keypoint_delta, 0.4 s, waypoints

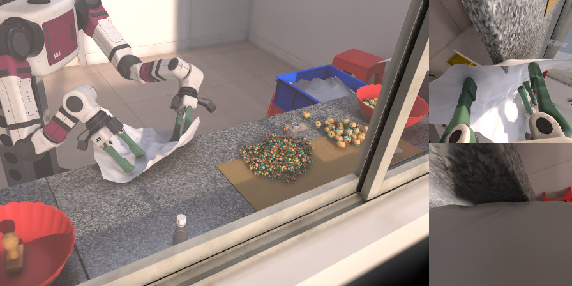R -174 663 881, 67 72 -17, 25 0 97, 55. L -54 682 1040, -9 62 -78, 37 -71 -60, 100. Camera 1433, 4 56 83, 100 -8 0

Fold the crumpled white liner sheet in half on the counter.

R501502499498500500499500500 L508519482506503501506502502
